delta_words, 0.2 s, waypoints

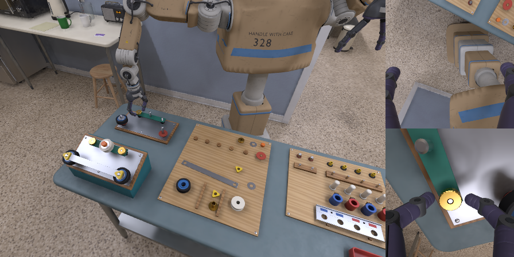R -283 721 841, 0 100 0, -69 0 -72, 38, tips 0 -28 146, 0 27 147. L 574 312 703, 0 100 0, -99 0 -11, 126, tips 0 75 146, 0 -74 147. Base. Camera 1653, 0 71 70, 100 0 0

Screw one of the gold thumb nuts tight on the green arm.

R right 0 ccw 24 open 1t500499500i500501500 L near 1 B500500500
